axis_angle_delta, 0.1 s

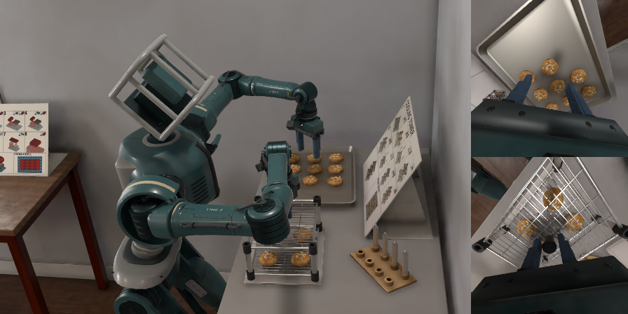R 340 -4 133, 0 0 -100, 53 85 0, 32. L 389 385 128, 0 0 -100, -71 71 0, 67. Base. Camera 539 -1399 1127, -19 85 -49, 98 16 -11

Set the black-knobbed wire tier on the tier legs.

right rotation: -0.74 0.20 -0.64 0.1; gripper: 4.0
left position: 0.0 0.0 0.0
base: 0.0 0.0 0.0
